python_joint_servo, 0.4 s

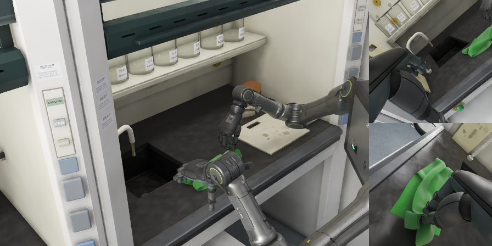R joints 22 46 111 69 -94 -20, 564 -382 77, -5 -6 -100, 64 76 -8, 0, tips 18 45 150, 24 60 149, 4 59 149, -15 58 145, -33 60 130. L joints 50 32 103 68 -96 -12, 686 203 279, 15 -20 -97, -55 80 -25, 114, tips 18 13 147, 25 -124 148, 5 -125 149, -15 -125 145, -33 -123 122. Torso joints 732. Camera 622 1296 1117, 8 -88 -47, -100 -7 -5
right.servo_j([0.381, 0.808, 1.945, 1.207, -1.636, -0.348])
right.gripper.move(0.000)
right.move_thumb(0.018, 0.045, 0.150)
right.move_index(0.024, 0.060, 0.149)
right.move_middle(0.004, 0.059, 0.149)
right.move_ring(-0.015, 0.058, 0.145)
right.move_little(-0.033, 0.060, 0.130)
left.servo_j([0.873, 0.558, 1.806, 1.185, -1.681, -0.201])
left.gripper.move(0.114)
left.move_thumb(0.018, 0.013, 0.147)
left.move_index(0.025, -0.124, 0.148)
left.move_middle(0.005, -0.125, 0.149)
left.move_ring(-0.015, -0.125, 0.145)
left.move_little(-0.033, -0.123, 0.122)
torso.move(0.732)

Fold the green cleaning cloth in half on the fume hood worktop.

right.servo_j([0.257, 0.897, 1.949, 1.221, -1.615, -0.414])
right.move_thumb(0.019, 0.064, 0.144)
right.move_index(0.024, 0.054, 0.147)
right.move_middle(0.005, 0.056, 0.148)
right.move_little(-0.033, 0.061, 0.129)
left.servo_j([0.873, 0.557, 1.805, 1.184, -1.681, -0.202])
